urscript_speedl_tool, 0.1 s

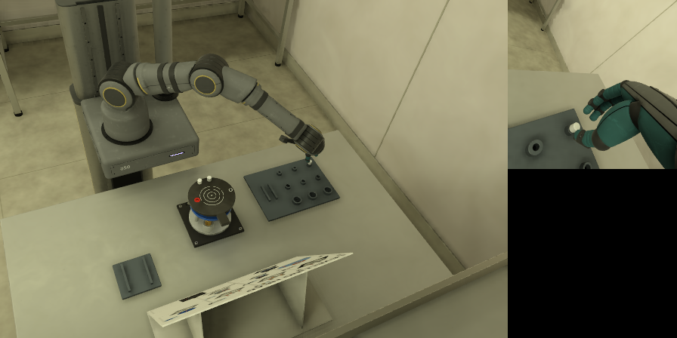R 306 1029 978, 4 100 7, 57 -8 82, 24, tips 13 21 104, 20 58 105, 5 57 105. Base. Camera 1085, 9 75 66, 99 -12 0

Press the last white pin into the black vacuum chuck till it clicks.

speedl(in_tool([0.001, 0.002, 0.007, 0.00, 0.00, 0.00]), a=5)
rq_move(179)
set_thumb([0.000, 0.000, 0.000])
set_index([0.000, 0.000, 0.000])
set_middle([0.000, 0.000, 0.000])
set_base([0.000, 0.000, 0.00])
